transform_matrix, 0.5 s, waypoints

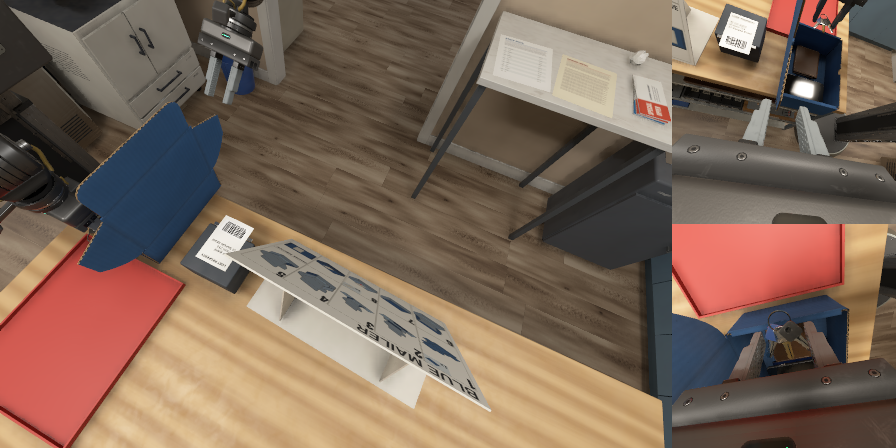R 538 -130 124, 0 0 -100, -100 -1 0, 50. L 637 207 241, -6 -71 -70, -100 0 9, 33. Base. Camera 1047 -154 677, -13 41 -90, 90 42 7
right matrix: 0.007 -1.000 -0.002 0.538 -1.000 -0.007 -0.004 -0.130 0.004 0.002 -1.000 0.124; gripper: 0.050
left matrix: 0.065 -0.996 -0.059 0.637 -0.707 -0.004 -0.707 0.207 0.704 0.087 -0.705 0.241; gripper: 0.033
base: 0.000 0.000 0.000

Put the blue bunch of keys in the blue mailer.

right matrix: 0.006 -1.000 0.000 0.538 -1.000 -0.006 -0.001 -0.071 0.001 0.000 -1.000 0.069; gripper: 0.046
left matrix: 0.065 -0.996 -0.059 0.637 -0.707 -0.004 -0.707 0.206 0.704 0.087 -0.705 0.241
